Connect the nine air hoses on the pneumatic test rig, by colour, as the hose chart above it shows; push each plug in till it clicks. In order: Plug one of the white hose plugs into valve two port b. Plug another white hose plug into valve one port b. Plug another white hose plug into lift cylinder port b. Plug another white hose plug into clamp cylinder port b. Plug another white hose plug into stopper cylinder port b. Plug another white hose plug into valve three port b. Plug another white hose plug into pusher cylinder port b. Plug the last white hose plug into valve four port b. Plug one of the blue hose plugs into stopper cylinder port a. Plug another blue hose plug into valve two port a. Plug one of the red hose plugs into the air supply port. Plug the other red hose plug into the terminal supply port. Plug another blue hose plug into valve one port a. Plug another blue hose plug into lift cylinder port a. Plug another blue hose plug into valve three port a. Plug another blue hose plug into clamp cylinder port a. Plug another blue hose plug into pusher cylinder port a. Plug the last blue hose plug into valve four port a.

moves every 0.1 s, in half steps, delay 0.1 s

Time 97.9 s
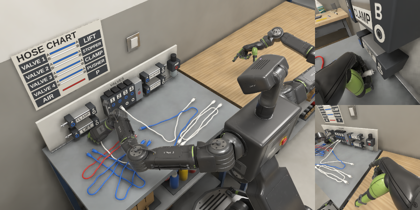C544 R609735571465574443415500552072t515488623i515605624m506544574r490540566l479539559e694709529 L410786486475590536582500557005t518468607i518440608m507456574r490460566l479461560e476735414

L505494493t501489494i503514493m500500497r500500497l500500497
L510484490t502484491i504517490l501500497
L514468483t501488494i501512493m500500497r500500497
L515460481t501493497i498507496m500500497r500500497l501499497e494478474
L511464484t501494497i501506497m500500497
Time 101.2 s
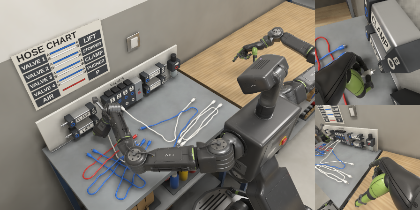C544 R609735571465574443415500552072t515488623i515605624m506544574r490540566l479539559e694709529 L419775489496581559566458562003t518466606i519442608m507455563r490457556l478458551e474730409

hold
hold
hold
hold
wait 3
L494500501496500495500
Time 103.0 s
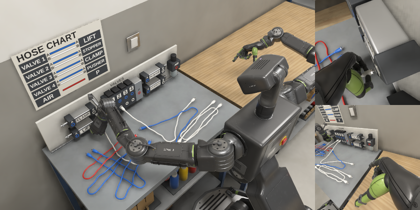C544 R609735571465574443415500552072t515488623i515605624m506544574r490540566l479539559e694709529 L416775491503584554565457563003t518466606i518442608m507455563r490457555l478458551e475728419

L498492499t501492496i502511494
L499492502t502490495i503513492
L499492502t502488494i503514491
Lt502487493i503515490
L497494501t502486492i503516490
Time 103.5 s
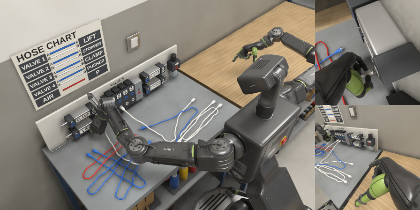C544 R609735571465574443415500552072t515488623i515605624m506544574r490540566l479539559e694709529 L416775491503584553565457563002t518466606i518442607m507455563r490457555l478458551e475728419

Lt502484492i503517490
L499494502
hold
hold
hold
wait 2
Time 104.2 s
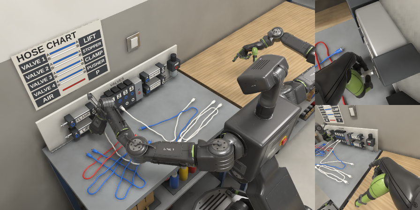C544 R609735571465574443415500552072t515488623i515605624m506544574r490540566l479539559e694709529 L416775491503585553565457563002t517466606i519443607m507455563r490457555l478458551e475728419

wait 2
L500494507502492501500
L499492512502486501500
L497490515500490500500
L496488517
L492488519
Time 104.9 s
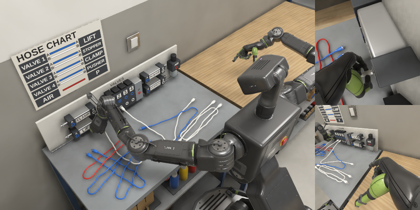C544 R609735571465574443414500552072t515488623i515605624m506544574r490540566l479539559e694709529 L415774492500585553559458568002t516466606i519442608m507455563r490457555l478458551e476727423

L488488521t504484491
L492490519
L496494517
hold
L495494514
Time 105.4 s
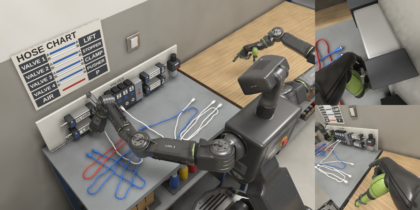C544 R609734570465574443414499552072t515488623i515605624m506544574r490540566l479539559e694709529 L414775494499585553559458568002t514465606i519442608m507455563r490457555l478458551e477727426

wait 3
L495494514502502501500
hold
hold
L501494506504500505500
L508496498509498508500
L508496496510496510500
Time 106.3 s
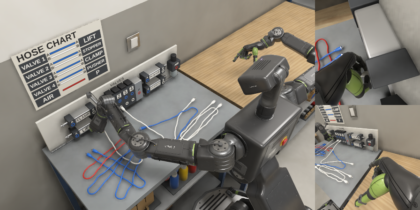C544 R609735571465574443415500552072t515488623i515605624m506544574r490540566l479539559e694709529 L414775493496584555560458568002t515465606i519442608m507455563r490457555l478458551e476729421

L508496496509496508500
L508496496
R502498497500500500500
R502498497 Lt502484490
hold
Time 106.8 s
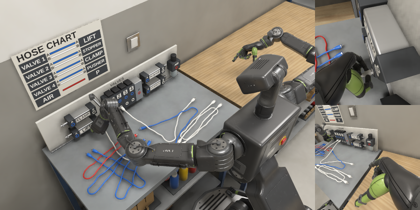C544 R609735571465574443415500552072t515488623i515605624m506544574r490540566l479539559e694709529 L415775493491581558560458568002t517466606i519442608m507455563r490457555l478458551e475730417

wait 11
Lt501484490
hold
hold
hold
hold
hold
hold
hold
hold
hold
Lt500484490i503518488
hold
hold
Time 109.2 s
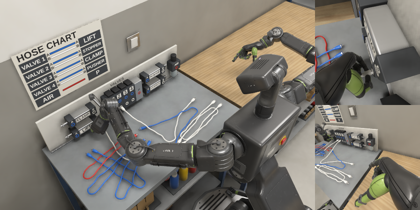C544 R609735571465574443415500552072t515488623i515605624m506544574r490540566l479539559e694709529 L415775493491581558560458568002t516465606i519442608m507455563r490457555l478458551e475730417

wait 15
Lt500484491
hold
hold
hold
Lt500491495i502511494
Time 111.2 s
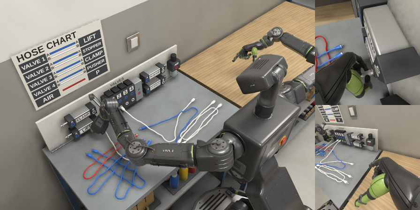C544 R609735571465574443415500552072t515488623i515605624m506544574r490540566l479539559e694709529 L415775493491581558560458568002t516465606i519442608m507455563r490457555l478458551e475730417

Lt500499500i500501500
L505496496t500502500i500498500
Lt500504500i499496499
Lt500509499i499491498m500501502r500501502l500501501
Lt500508502i498491499m500501506r500502506l500502504
Lt501504500i498494499m500500507r500501504l501503504
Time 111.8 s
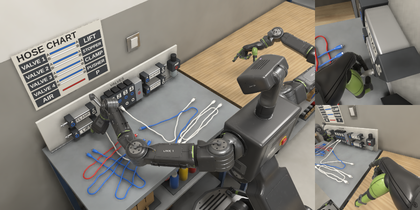C544 R609735571465574443415500552072t515488623i515605624m506544574r490540566l479539559e694709529 L415774493491581558560458568012t516472606i518435608m507456564r490458556l478458551e475730417

Li499499500m500500506r500502504l501502505
Lt501499499m500500506r500501505l501500503
L499498497l500500503
L501494496i500501500r500500504l500500503
L503490492m500500501l500500502
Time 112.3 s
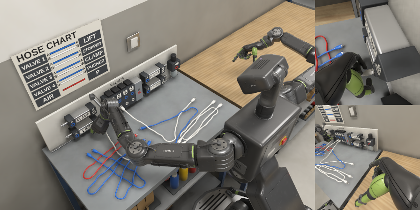C544 R609735571465574443415500552072t515488623i515605624m506544574r490540566l479539559e694709529 L415774493491581558560458568015t517474606i517432608m507456573r490460564l479461557e475730417

L509480484
L517464475r500500501l501500501
L527446475502502501500m500500501e492476463
L537434482499508502500
L552434495498514503500
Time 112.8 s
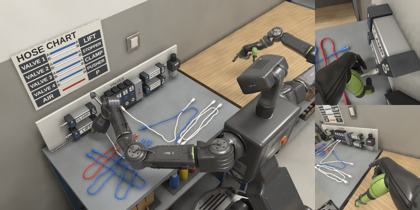C544 R609735571465574443415500552072t515488623i515605624m506544574r490540566l479539559e694709529 L420765489491581559561458567014t517474606i517432607m507456574r490460566l479461560e474725409

L570448514497522505500
L587464528495528507500
L599482536494532505500
L607496539494534505500e500498510
L609500539495536507500e501500513
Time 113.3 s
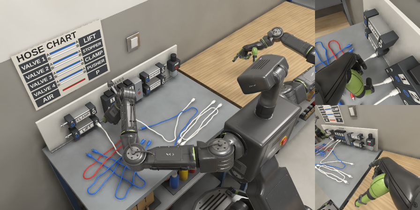C544 R609735571465574443415500552072t515488623i515605624m506544574r490540566l479539559e694709529 L442755495501583556578465552014t517474606i517432607m507456574r490460566l479461560e473724408

L610500537497536508500e502504518
Re499506502 L608506537495534507500e502504528
L608508537495534507500e504504537
L611510540497536508500e507508543
L608510537499536509500e508506544
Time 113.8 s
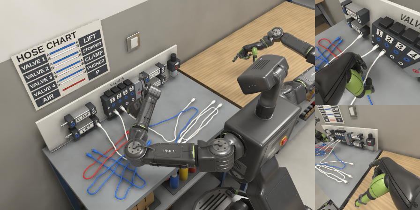C544 R609735571465574443415500552072t515488623i515605624m506544574r490540566l479539559e694709529 L473757506512586550593473525014t517474606i517432607m507456574r490460566l479461560e474725417

L609516539499536509500e511506551
L609514539500534510500
L609514536500534510500
L609514536499536509500
L609514536500536507500e526506564
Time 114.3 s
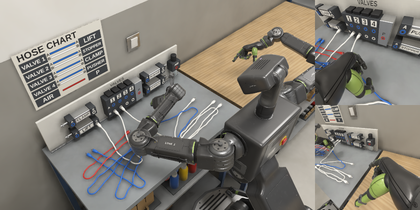C544 R609735571465574443415500552072t515488623i515605624m506544574r490540566l479539559e694709529 L503762517519588544598482493014t517474606i517432607m507456574r490460566l479461560e479727433

L609512536502534508500e531502568
L608510537503534509500e537504569
L609512539504534508500e541508567
L608514537504534508500e545506565
L609516536504534508500e547508562
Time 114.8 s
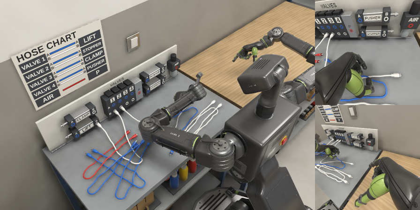C544 R609735571465574443415500552072t515488623i515605624m506544574r490540566l479539559e694709529 L533766529525589538592491461014t517474606i517432607m507456574r490460566l479461560e489729451

L606516536504534508500e553506561
L600520535504532508500e553510553
L586526530505528506500e550514544
L566528521505520503500e539514532
L539524510503512502500
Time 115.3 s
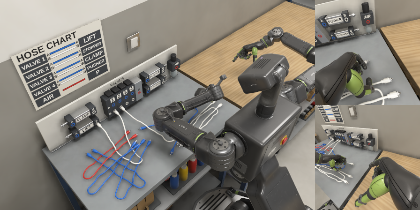C544 R609735571465574443415500552072t515488623i515605624m506544574r490540566l479539559e694709529 L560772539529590533577499436014t517474606i517432607m507456574r490460566l479461560e502731465

L518512502502506501500
hold
hold
hold
hold
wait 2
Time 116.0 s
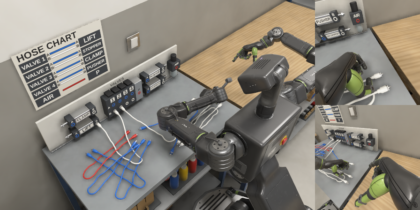C544 R609735571465574443415500552072t515488623i515605624m506544574r490540566l479539559e694709529 L564775540530590533574500433014t517474606i517432607m507456574r490460566l479461560e504732466

L498498496
hold
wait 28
L506506502498504496500
L510514510493506493500
L516526519487510487500
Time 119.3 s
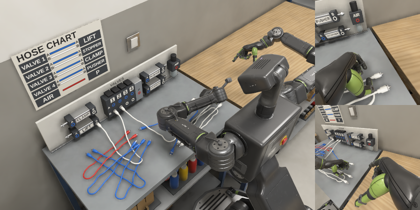C544 R609735571465574443415500552072t515488623i515605624m506544574r490540566l479539559e694709529 L565776540532590531573497431014t517474606i517432607m507456574r490460566l479461560e504733466

L521538522484512484500
L519538515487508487500
L510528507495504494500
L502516501
L499508497
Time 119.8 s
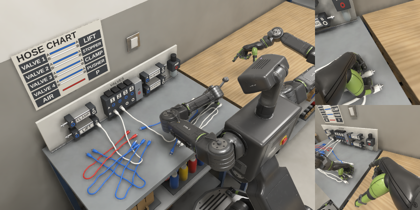C544 R609735571465574443415500552072t515488623i515605624m506544574r490540566l479539559e694709529 L569785545542589519567483428014t517474606i517432607m507456574r490460566l479461560e507738466

L501504496500500500500
hold
L499502497
Lt500495500i500504501
hold
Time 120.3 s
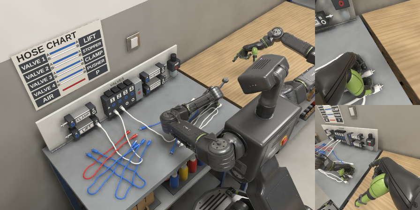C544 R609735571465574443415500552072t515488623i515605624m506544574r490540566l479539559e694709529 L569786545543588519567483427014t517474606i517433607m507456574r490460566l479461560e507739466

Li500504501
Li500505500
Lt500498500i500505500
Li500505500
Lt500497500i500505500
